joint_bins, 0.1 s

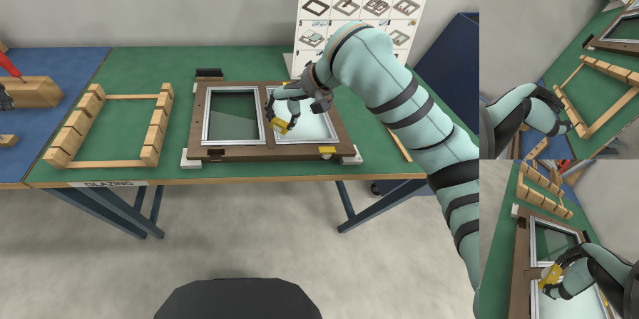R joints 65 47 -29 110 103 -106 48, 521 -112 96, -7 -2 -100, 68 73 -7, 39, tips 13 14 104, 18 65 105, 3 65 105. L joints 68 123 -46 122 119 -64 47, 443 403 203, 0 0 -100, -100 0 0, 24, tips 13 -21 105, 17 -58 105, 3 -58 105. Torso joints 177. Base. Camera 183 -1 431, 56 -2 -83, -3 -100 1

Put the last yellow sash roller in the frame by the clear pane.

132 121 124 124 133 128 120 76 128 128 128 128 128 128 128 128 128 128 128 128 128 128 128 128 76 128 128 128 128 128 128 128 128 128 128 128 128 128
